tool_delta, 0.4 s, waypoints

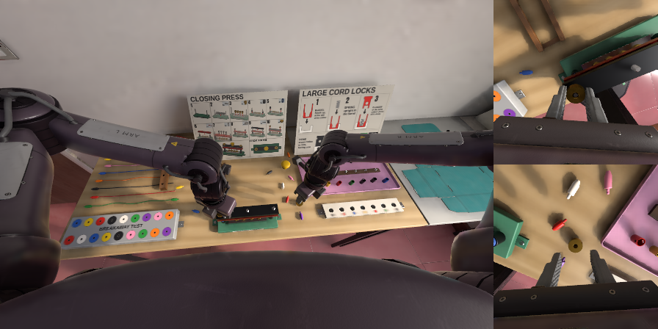R 220 621 262, 0 100 -1, 77 0 64, 44. L -90 567 185, 0 100 0, 91 1 -42, 28. Base. Head -2 56. Camera 691, 0 83 55, 100 0 0

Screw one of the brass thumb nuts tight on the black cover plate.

R500500500 L500501500500500556472 B500501500 E499500
